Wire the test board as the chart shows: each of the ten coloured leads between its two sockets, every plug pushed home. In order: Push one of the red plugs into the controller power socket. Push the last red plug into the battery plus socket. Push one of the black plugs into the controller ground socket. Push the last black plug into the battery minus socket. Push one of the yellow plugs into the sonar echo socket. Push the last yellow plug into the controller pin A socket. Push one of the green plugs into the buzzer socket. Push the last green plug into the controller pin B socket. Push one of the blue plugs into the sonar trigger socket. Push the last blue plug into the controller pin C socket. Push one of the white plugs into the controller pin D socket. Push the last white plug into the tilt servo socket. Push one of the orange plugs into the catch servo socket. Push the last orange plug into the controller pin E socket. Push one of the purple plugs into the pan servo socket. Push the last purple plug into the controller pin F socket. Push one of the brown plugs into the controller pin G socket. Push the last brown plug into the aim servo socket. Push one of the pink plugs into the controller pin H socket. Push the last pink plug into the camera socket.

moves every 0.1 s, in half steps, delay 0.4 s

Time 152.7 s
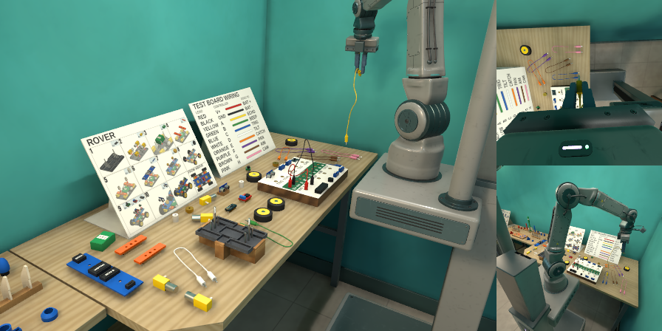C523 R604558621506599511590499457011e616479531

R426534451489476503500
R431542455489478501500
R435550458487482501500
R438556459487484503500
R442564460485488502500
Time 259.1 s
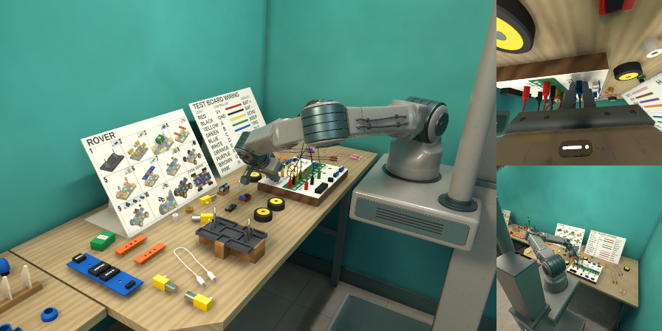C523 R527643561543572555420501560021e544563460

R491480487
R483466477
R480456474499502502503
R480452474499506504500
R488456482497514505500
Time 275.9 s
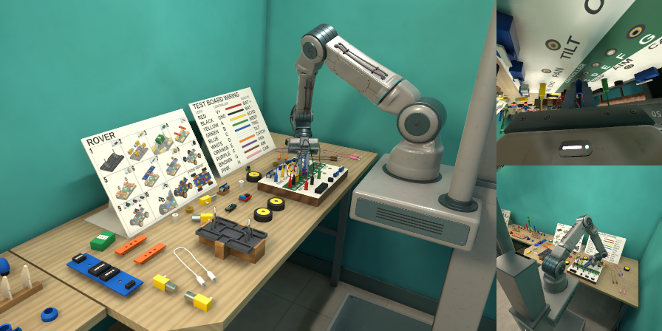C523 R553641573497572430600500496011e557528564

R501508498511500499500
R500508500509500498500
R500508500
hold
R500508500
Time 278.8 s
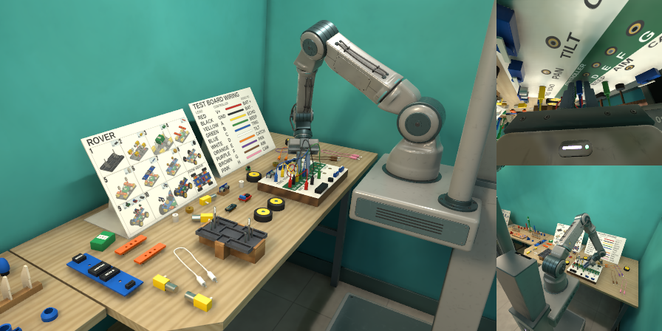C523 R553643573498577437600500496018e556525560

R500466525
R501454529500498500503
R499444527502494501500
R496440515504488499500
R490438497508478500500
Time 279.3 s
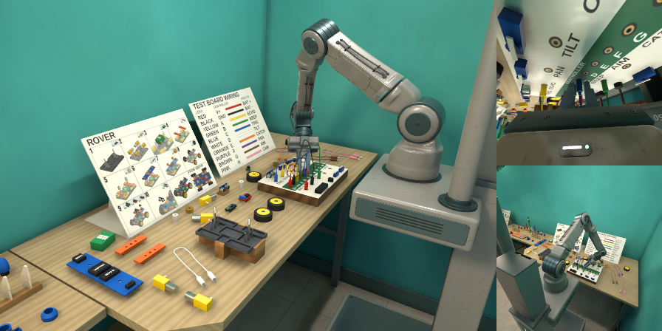C523 R554640575498578437600500496018e557524560

R484438481510470501500
R483436471512466501500
R483434464512464501500
R483434464512462503500
R483436464511462505500
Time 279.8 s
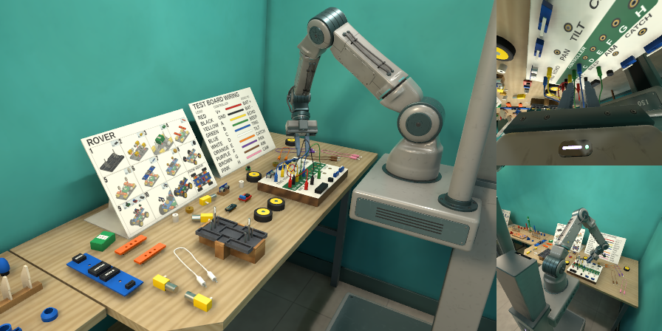C523 R552624578506581442599500510021e560513552

R482436466513462506500
R483434464513462506500
R481434464511462505500
R481434464511464507500
R480436466511464507500
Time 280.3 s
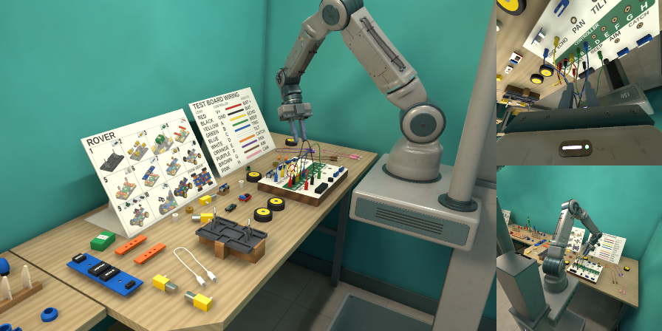C523 R547607569520587456591500542021e566500535

R482434466510462509500e543468445
R482434466510462509500e531478432
R479436463508462510500e524484424
R478444459508462510500e523488428
R477454455508462510500e524490434
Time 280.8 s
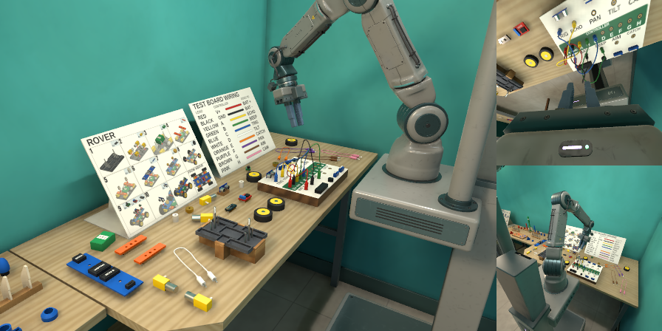C523 R543592561526592471575500566021e576491524

R473468447508464510500e526492441
R468482442505464512500e525494451
R465494437505462512500e523496459
R464500435503462513500e524496465
R465502431503462513500e525496469
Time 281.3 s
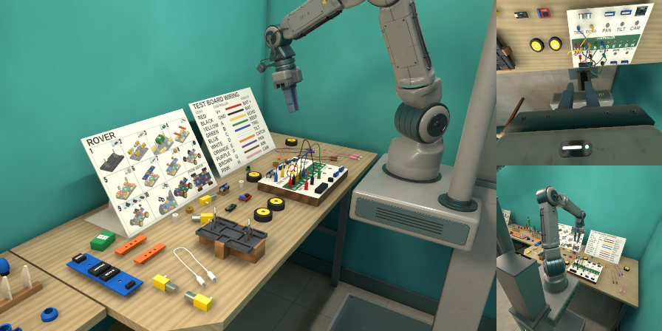C523 R538578550524596487549500587021e584487506

R464500433503462513500e525496476
R462500432503462513500e522496479
R463500430500464515500e517500474
R463502430498464514500e512504462
R463500430498462514500e507508456
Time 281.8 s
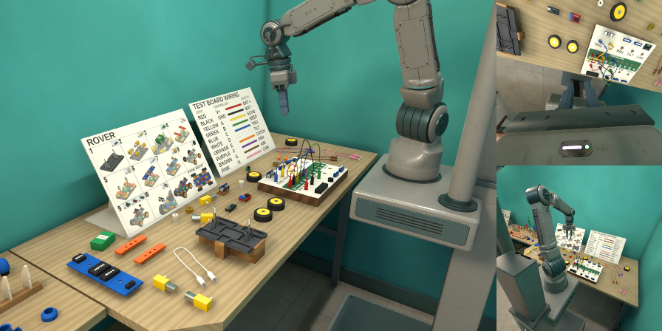C523 R529576534515599498517500598021e590485496

R462500432498462514500e506512454
R462500432496462514500e504514453
R464500433494464513500e502516453
R463500430494464513500e500514461
R462502432494462513500e501508480
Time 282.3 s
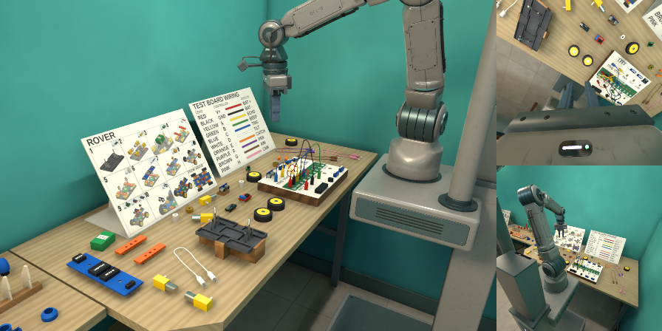C523 R518576514502600501481499598021e594486485

R462502432493462513500e499502496
R464502433491462512500e496500501
R465500431491462512500
R465500431491462512500
R463500430491464510500
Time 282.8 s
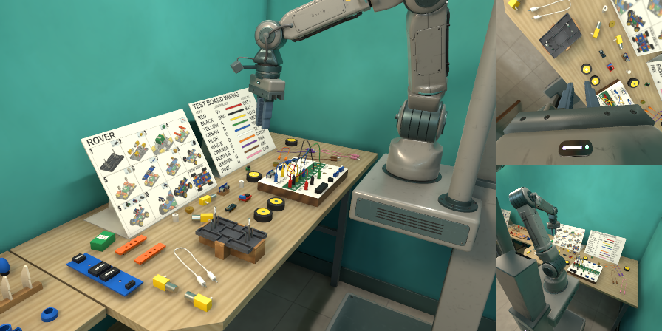C523 R510577498492600497453499588021e594489478

R463502430489464510500
R466508433487462509500
R470518440487462509500
R472530449488462507500
R476548457488464507500
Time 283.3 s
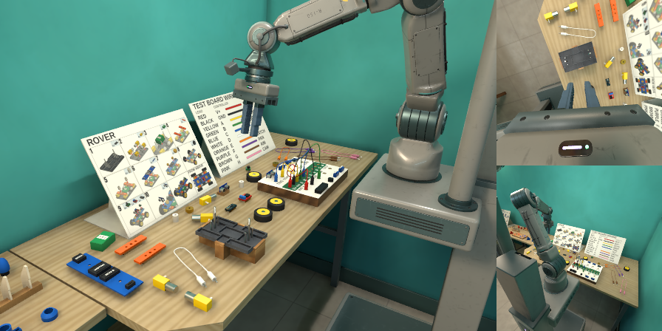C523 R500577480486598485427500568021e592490478

R481558464486464507500
R484566467486462505500
R484566467484462504500e443538497
R484570467485462502500
R485568469485464502500
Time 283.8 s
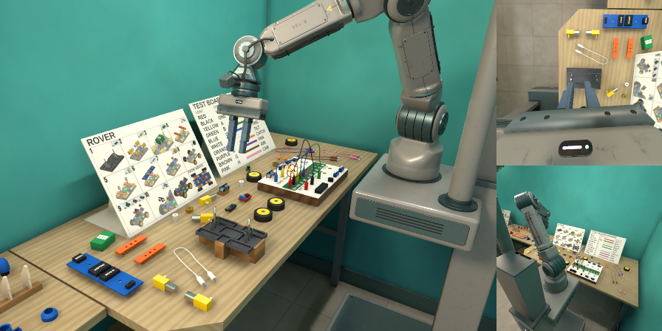C523 R493586466487594469407500538021e581495478

R485568469485464502500
R483568469485464500500
R484568467485462500500
R484568467486462498500
R486568467486462498500
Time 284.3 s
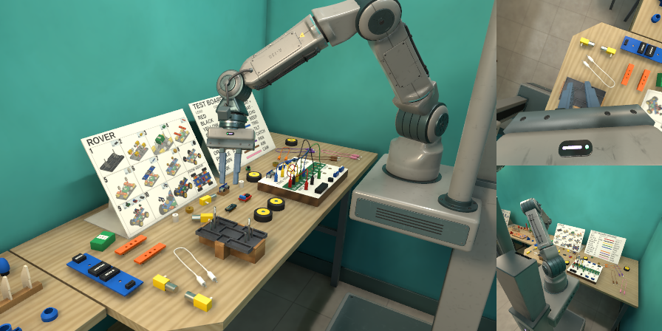C523 R489603457498589455400500505021e565506477

R485568469485464496500
R485568469485464496500
R485570469487464494500
R486570467487464494500
R485570469487466494500
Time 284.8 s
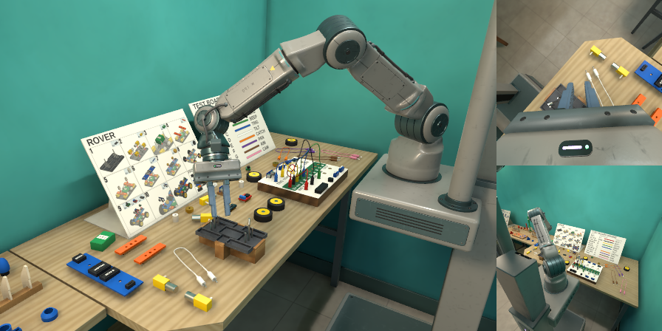C523 R485621449516583447404500472021e549524479

R490568475489472495500
R495564478493480496500
R500556484497488497500
R503544490
R501528496
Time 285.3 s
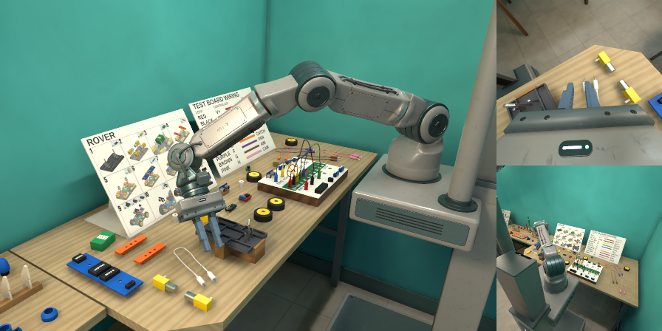C523 R481637442535576446416500446021e538546480

R501512498
hold
R502502501
hold
hold
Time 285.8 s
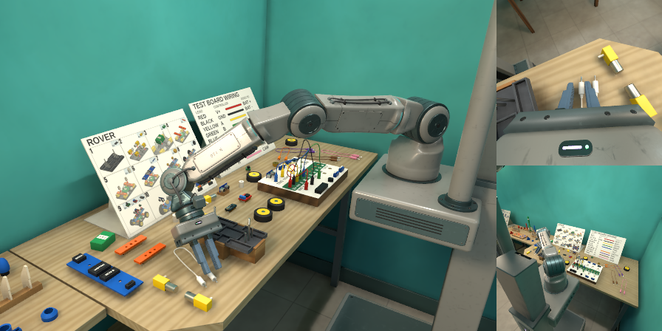C523 R481648439540575447420501440021e534562481

R499500498
R497502497500508500500
R497506495498512499500
R499508498
R500510500
R498512499
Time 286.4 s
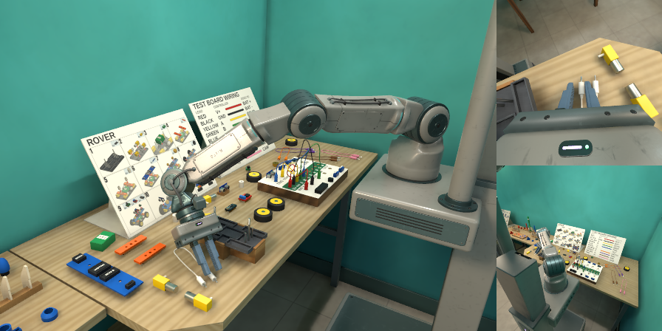C523 R481649438540575447420501440021e534563481

R500510500
R500510500
R500500500
hold
hold
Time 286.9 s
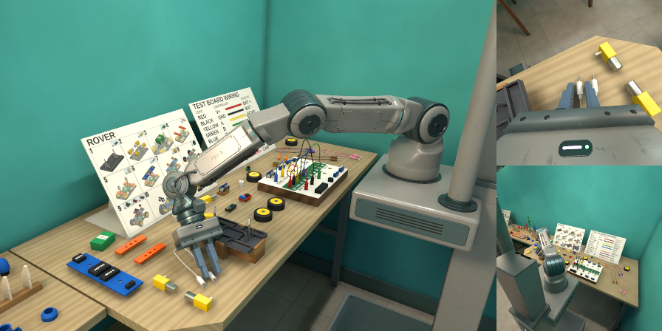C523 R481651438538574444417500444021e534563481

hold
hold
hold
R502500501500500500479
hold
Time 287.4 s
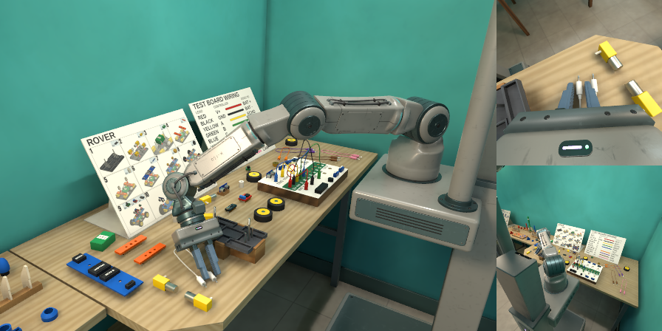C523 R481651438537574444417500444021e534564481

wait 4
R499498502
R499494502
R500488500
R501474496502502501500
R501456490502504501500
R501434482503508503500
